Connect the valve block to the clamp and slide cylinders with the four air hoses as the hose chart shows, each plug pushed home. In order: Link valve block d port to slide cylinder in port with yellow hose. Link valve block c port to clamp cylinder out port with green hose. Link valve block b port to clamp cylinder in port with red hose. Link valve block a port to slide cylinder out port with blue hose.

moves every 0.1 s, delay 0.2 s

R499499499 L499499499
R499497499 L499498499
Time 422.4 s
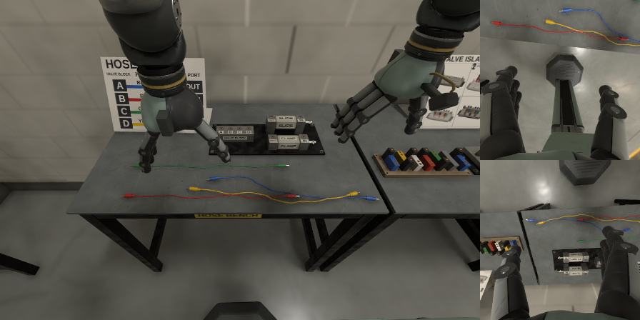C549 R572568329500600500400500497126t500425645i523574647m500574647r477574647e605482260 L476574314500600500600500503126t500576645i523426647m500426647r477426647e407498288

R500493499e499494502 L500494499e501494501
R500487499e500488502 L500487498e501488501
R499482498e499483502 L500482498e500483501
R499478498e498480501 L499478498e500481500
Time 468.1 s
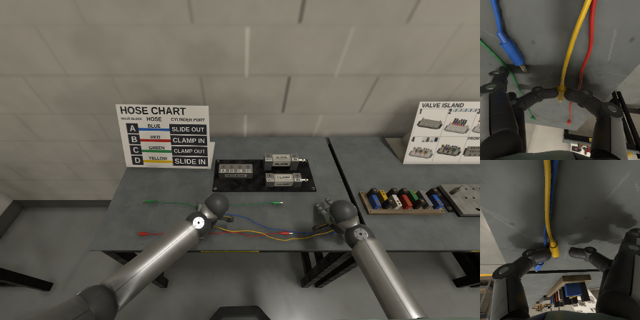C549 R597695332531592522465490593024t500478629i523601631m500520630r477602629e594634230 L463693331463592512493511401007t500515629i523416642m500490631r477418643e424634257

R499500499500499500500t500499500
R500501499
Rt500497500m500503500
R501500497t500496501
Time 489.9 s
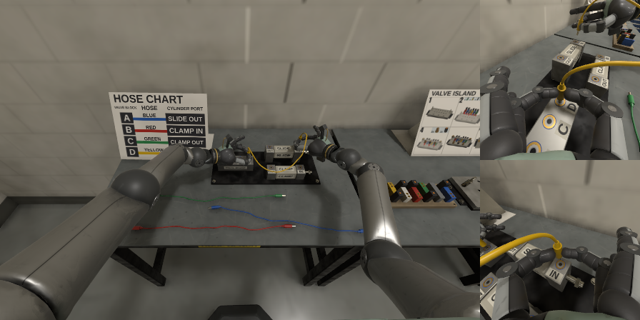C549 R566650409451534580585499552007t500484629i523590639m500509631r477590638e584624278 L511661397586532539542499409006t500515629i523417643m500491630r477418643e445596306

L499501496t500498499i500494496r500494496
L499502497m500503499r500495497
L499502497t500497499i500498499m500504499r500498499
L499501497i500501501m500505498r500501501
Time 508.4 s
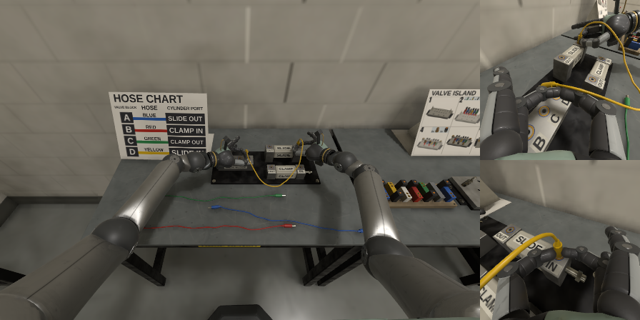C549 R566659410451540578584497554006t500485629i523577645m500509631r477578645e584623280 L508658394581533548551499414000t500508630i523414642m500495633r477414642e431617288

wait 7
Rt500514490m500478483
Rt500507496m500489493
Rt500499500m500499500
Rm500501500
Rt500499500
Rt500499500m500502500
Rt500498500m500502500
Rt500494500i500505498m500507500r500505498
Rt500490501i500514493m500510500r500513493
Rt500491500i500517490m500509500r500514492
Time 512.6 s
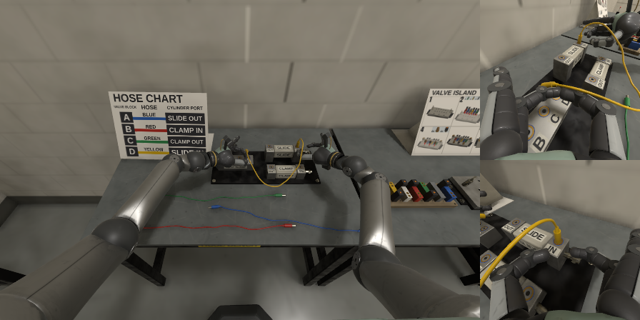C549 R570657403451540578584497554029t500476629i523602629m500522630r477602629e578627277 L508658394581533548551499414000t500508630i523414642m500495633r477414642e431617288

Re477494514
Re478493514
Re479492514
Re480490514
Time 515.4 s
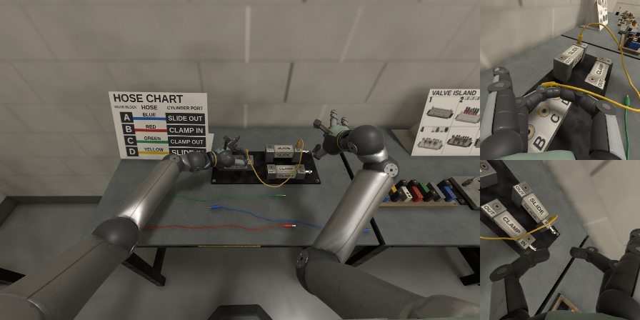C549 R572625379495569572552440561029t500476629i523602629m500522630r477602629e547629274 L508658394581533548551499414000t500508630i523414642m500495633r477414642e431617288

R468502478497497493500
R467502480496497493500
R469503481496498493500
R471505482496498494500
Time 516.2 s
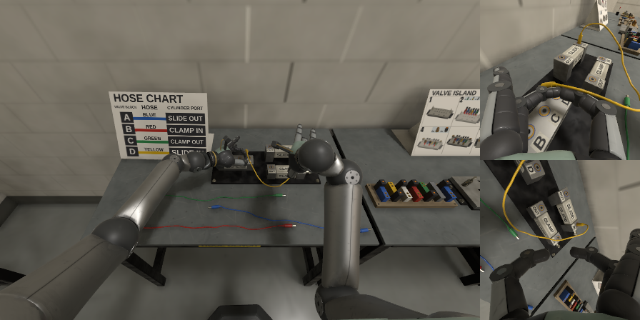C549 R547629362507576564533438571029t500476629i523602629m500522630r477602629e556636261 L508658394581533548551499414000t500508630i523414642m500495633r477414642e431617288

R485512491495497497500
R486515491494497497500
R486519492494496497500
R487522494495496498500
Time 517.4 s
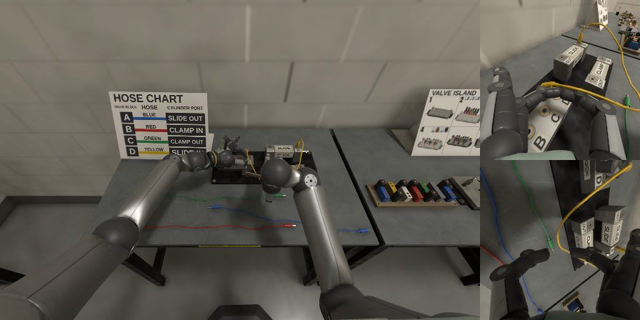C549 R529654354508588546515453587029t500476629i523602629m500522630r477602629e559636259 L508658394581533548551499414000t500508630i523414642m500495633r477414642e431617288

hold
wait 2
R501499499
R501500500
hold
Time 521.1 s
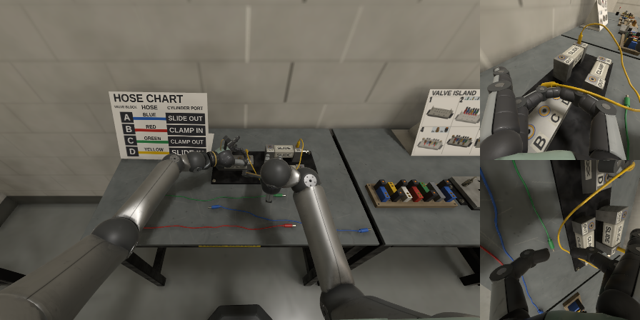C549 R529655354508588546515453587029t500476629i523602629m500522630r477602629e559636260 L508658394581533548551499414000t500508630i523414642m500495633r477414642e431617288

R504510504t500503500i500499501m500496499r500499501
R504512506t500501500i500501500m500499500r500501500
R503513507t500502500i500500501m500497499r500500501
R502512507t500505498i500496504m500492497r500495504
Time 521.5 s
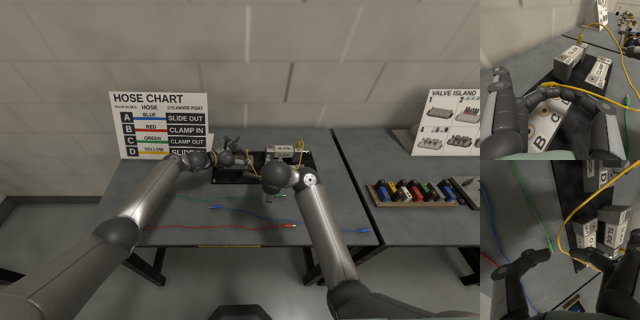C549 R530659356508588546515453587025t500477628i523602629m500520630r477602629e563636261 L508658394581533548551499414000t500508630i523414642m500495633r477414642e431617288

R502512507t500499500i500499500m500500501r500499500
R502512506t500503499i500498501m500495499r500499501
R503511505t500500501i500503498m500503502r500505496
R503508504
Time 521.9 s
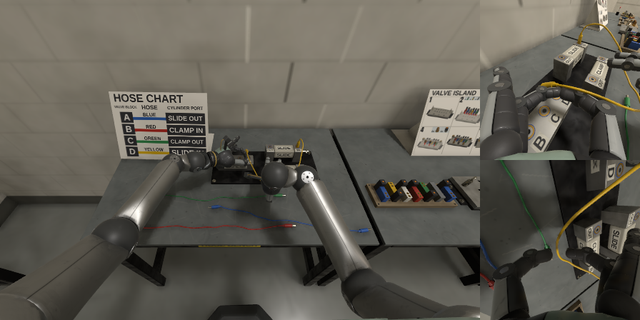C549 R531664359509588546515453587019t500479628i523600631m500517629r477597634e572633266 L508658394581533548551499414000t500508630i523414642m500495633r477414642e431617288

R502504501
Rr500502498
hold
hold
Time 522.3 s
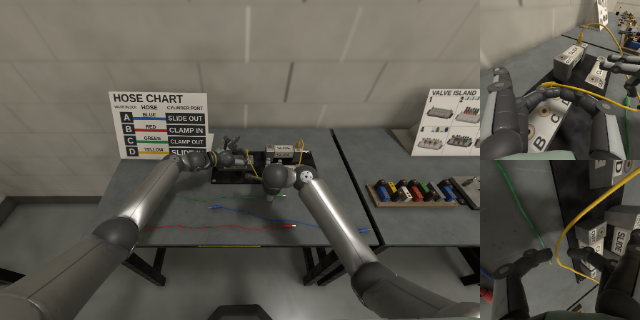C549 R532668361508588546515453587021t500480629i523603629m500518631r477601631e578631269 L508658394581533548551499414000t500508630i523414642m500495633r477414642e431617288

Rr500503498
hold
Rr500502498
hold
hold
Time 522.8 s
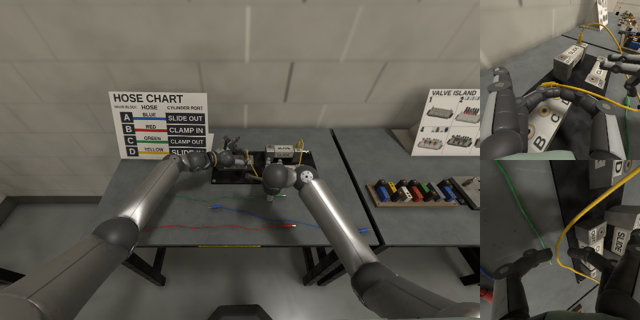C549 R532668361508588546515453587021t500480629i523603629m500519631r477602629e578631269 L508658394581533548551499414000t500508630i523414642m500495633r477414642e431617288

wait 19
R500499498t500503500m500497500
Rt500505500m500495500
R499499498m500495500
Rt500504500m500495500
Rt500503500m500495500
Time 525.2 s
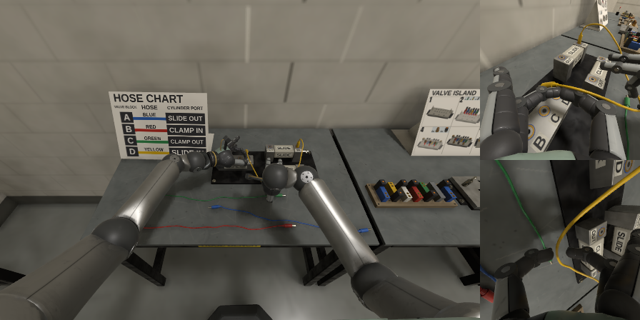C549 R532668361508588546515453587015t500482629i523603629m500516631r477603629e578631268 L508658394581533548551499414000t500508630i523414642m500495633r477414642e431617288

Rt500503500m500495500
Rt500503500m500495500
Rt500504500m500495500
Rt500504500m500495500
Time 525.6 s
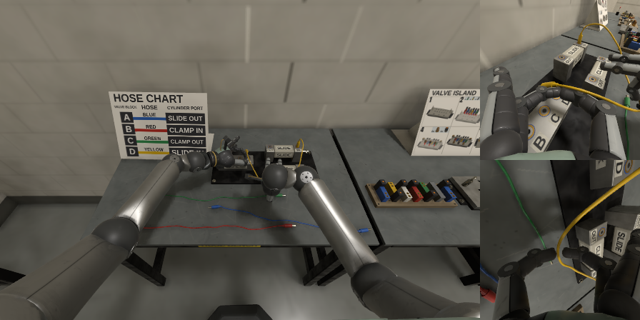C549 R532668360508588546515453587007t500485629i523603629m500511631r477603629e578631268 L508658394581533548551499414000t500508630i523414642m500495633r477414642e431617288

Rt500504500m500495500
Rt500505500m500494500
Rt500505499m500494499
Rt500503498i500499501m500496497r500499501
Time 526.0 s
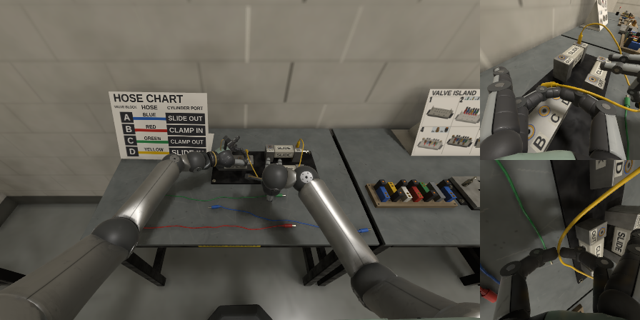C549 R532668360508588546515453587001t500488630i523603629m500507631r477603629e578631268 L508658394581533548551499414000t500508630i523414642m500495633r477414642e431617288

Rt500505496i500496504m500492495r500496504
Rt500507495i500494505m500490493r500494505
Ri500494505r500494505
Ri500494505r500494505
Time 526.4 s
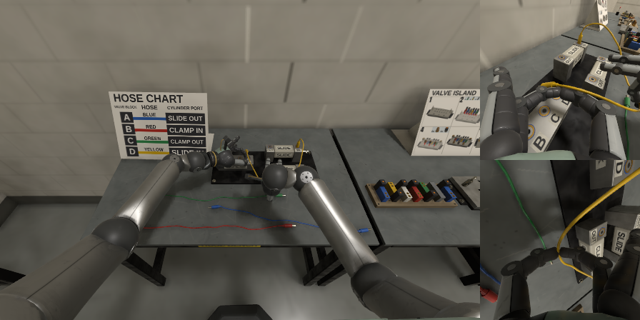C549 R532668360508588546515453587000t500489630i523601631m500506632r477601631e578631268 L508658394581533548551499414000t500508630i523414642m500495633r477414642e431617288

Ri500494505m500491495r500494505
Ri500493505r500493505
Ri500494504r500494504
hold
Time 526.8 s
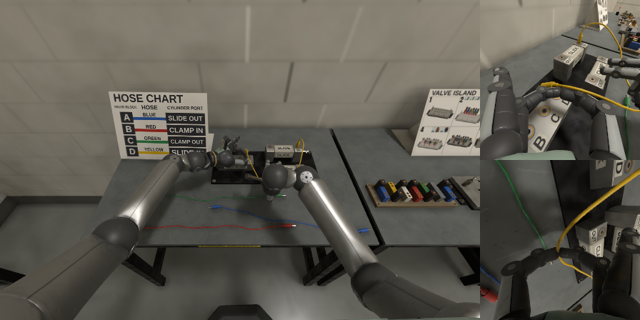C549 R532668360508588546515453587000t500490630i523594636m500505631r477594636e578631268 L508658394581533548551499414000t500508630i523414642m500495633r477414642e431617288

Ri500496503r500496503
Ri500495503r500495503
Ri500496502r500496502
Ri500499500r500499500
Ri500499500r500499500
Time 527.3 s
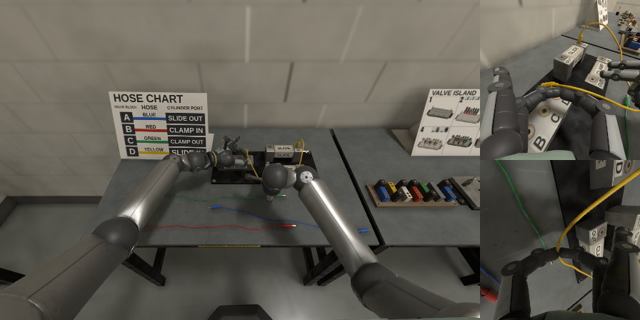C549 R532668360508588546515453587000t500490630i523587641m500505631r477588641e578631268 L508658394581533548551499414000t500508630i523414642m500495633r477414642e431617288

Ri500497502r500497502
Ri500495502r500495502
Rr500496502
Ri500498501
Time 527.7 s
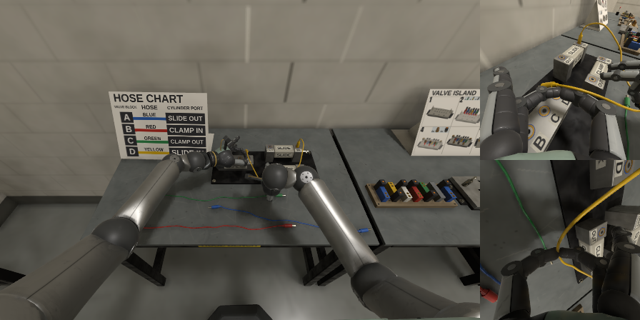C549 R532668360508588546515453587000t500490630i523585642m500505631r477585642e578631268 L508658394581533548551499414000t500508630i523414642m500495633r477414642e431617288

Ri500497501r500497501
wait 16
R501494500501500500500
R502490500502500500500
R502487501502500500500
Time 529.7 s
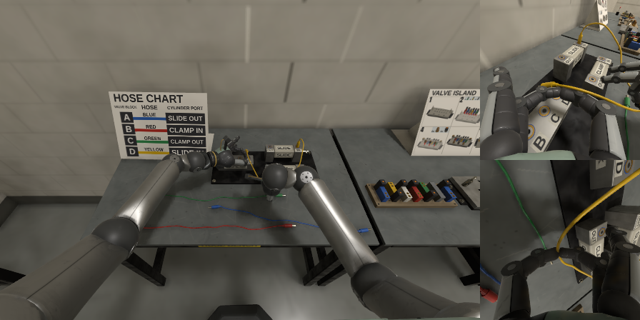C549 R532668360508588546515453587000t500490630i523577645m500505631r477578645e578631268 L508658394581533548551499414000t500508630i523414642m500495633r477414642e431617288

R502484501503499500500
R502482501503499500500
R502482501503500500500
R502481501504501500500
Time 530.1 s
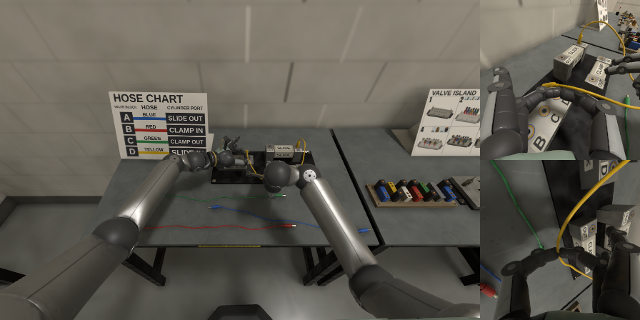C549 R532662361508587549515450585000t500490630i523577645m500505631r477578645e577632268 L508658394581533548551499414000t500508630i523414642m500495633r477414642e431617288

R503480501504500500500
R504480502504500500500
R502480502504500500500e491500504
R502480502504500500500
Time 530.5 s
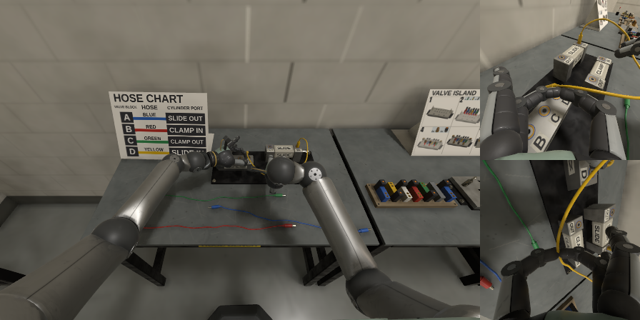C549 R534654362508584554515446583000t500490630i523577645m500505631r477578645e574633266 L508658394581533548551499414000t500508630i523414642m500495633r477414642e431617288

R502479502503500500500
R502480501503500500500
R502480501504500500500
R503482501503500500500
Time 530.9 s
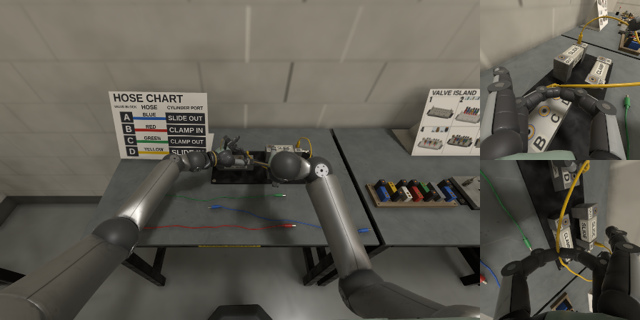C549 R535646364507581558515441580000t500490630i523577645m500505631r477578645e569633266 L508658394581533548551499414000t500508630i523414642m500495633r477414642e431617288

R502484501503501500500
R501486501
R503488501502500499500
R501493499
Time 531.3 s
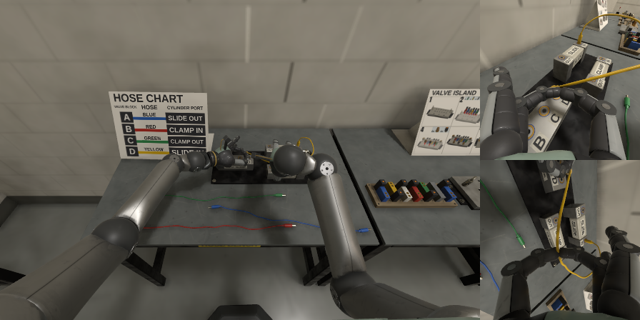C549 R535638365507578562516438577000t500490630i523577645m500505631r477578645e566634267 L508658394581533548551499414000t500508630i523414642m500496633r477414642e431617288

R500497499501500500500
hold
R501499499
hold
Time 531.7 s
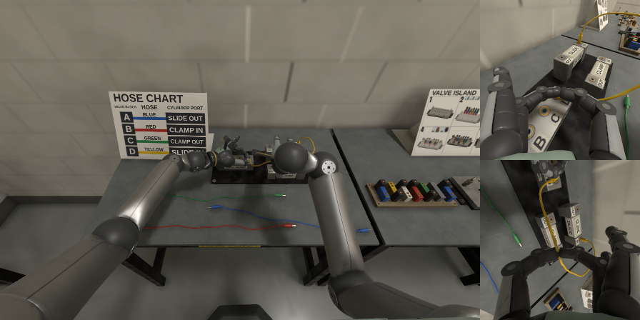C549 R536635365508577563515436575000t500490630i523577645m500505631r477578645e565634267 L508658394581533548551499414000t500508630i523414642m500496633r477414642e431617288

Lt500497498i500491494m500502497r500491494
Li500489492r500489492
Li500488491m500503497r500488491
Lt500496498i500493494m500506496r500493494
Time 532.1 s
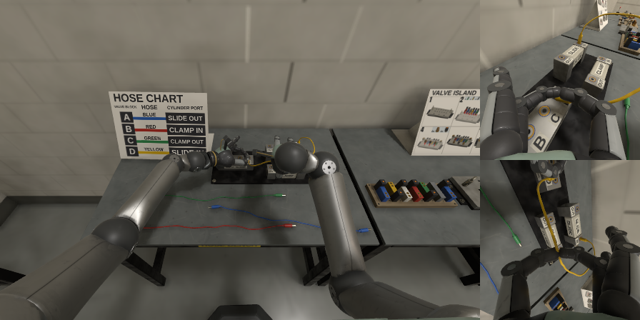C549 R536635365508577564515436575000t500490630i523577645m500505631r477578645e565634267 L508658394581533548551499414000t500508630i523413641m500495633r477413641e431617288

Lt500495497i500498498m500507495r500498498
Li500501500r500501501
Li500501501m500507496r500501501
Lm500507496
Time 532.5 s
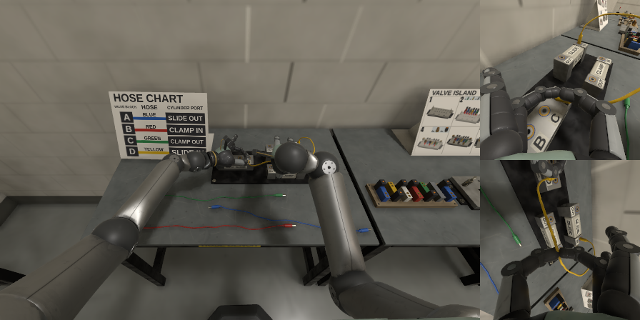C549 R536635365508577564515436575000t500490630i523577645m500505631r477578645e565634267 L508658394581533548551499414000t500507629i523406636m500494632r477406636e431617288

L498497498t500497498m500506496
L494494495t500504499i500496497m500498498r500497497
L489491492500499500500t500513501i500492494m500488499r500492494
L486488490t500517501m500484499
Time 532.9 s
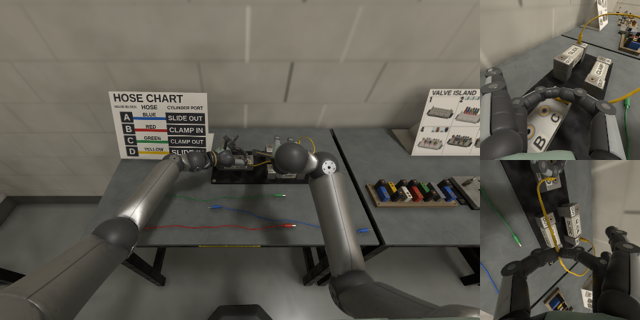C549 R536635365508577564515436575000t500490630i523577645m500505631r477578645e565634267 L508657394581533548551499414000t500507629i523408638m500494632r477407637e431617288

R500497499 L485487488500499501500i500493494r500492493
R501494501501500500500 L484487487500498501500i500496497r500493494
R501490503502500500500 L482486487i500496496r500496496
R502488503503500500500 L481487486500499500500t500502499i500496497r500496496
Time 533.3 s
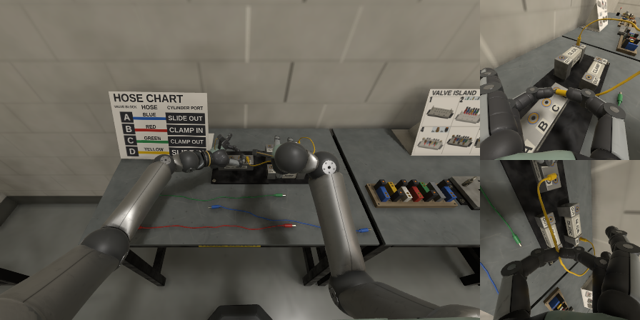C549 R536635365508577564515436575000t500490630i523577645m500505631r477578645e565634267 L502653390580534549552499415021t500520630i523402633m500481630r477402634e425620282

R503486504503500500500 L479487485500498501500
R503485504503500500500 L479488484
R503483504503500500500 L479489485500499500500
R503482505504500500500 L478490486500498500500
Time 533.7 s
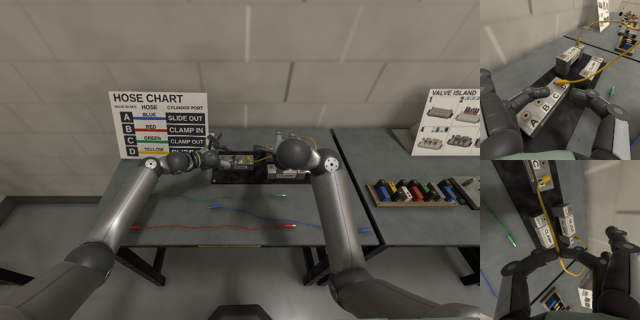C549 R537630367508574566515433573000t500490630i523577645m500505631r477578645e565633269 L494647384578535551555499417028t500524629i523398630m500478630r477398630e418624274

R503482506504500501500 L479491485500498501500
R503482506504500500500 L479491485
R502483506504500500500e497495510 L481493486500499500500
R503483506503500500500 L482494487499499500500
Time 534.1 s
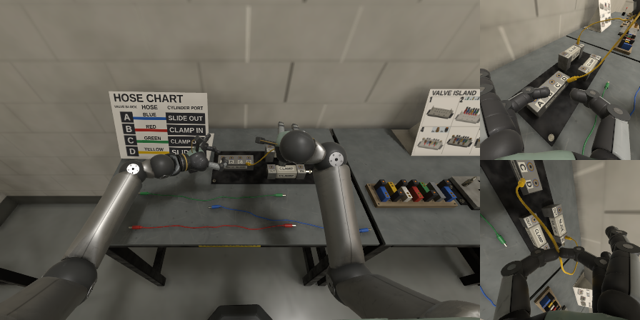C549 R538623370507571570516430569000t500490630i523577645m500505631r477578645e564632272 L484643378576536554557500418028t500524629i523398629m500478630r477398629e411625267

R503484505503500500500 L483494487499499501500
R502485504503500500500 L484495488500499501500
R503486504503500500500 L486498489500499500500
R503487503503500500500 L487499491500499500500e497501491
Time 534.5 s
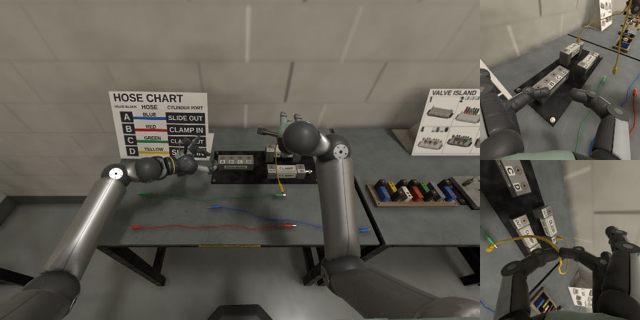C549 R539615373507567574515426566000t500490630i523577645m500505631r477578645e562630275 L476640372575537555559500419028t500524629i523398629m500478630r477398629e405625261

R502490502 L491500493
L497499496
hold
R501499499
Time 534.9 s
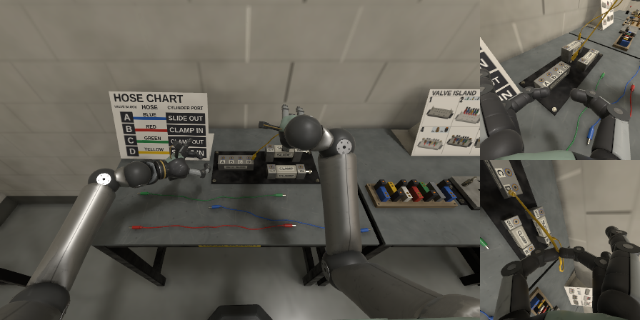C549 R540610375507565576515424563000t500490630i523577645m500505631r477578645e562629278 L470640369574537556560500420028t500524629i523398629m500478630r477398629e402625256

hold
hold
hold
R502499498 L501499499
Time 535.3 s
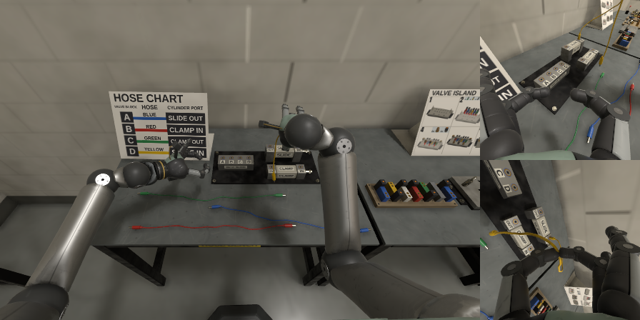C549 R540610376507565576515424563000t500490630i523577645m500505631r477578645e562628278 L470640368574537556560500420028t500524629i523398629m500478630r477398629e402625256

L502499499
hold
hold
hold
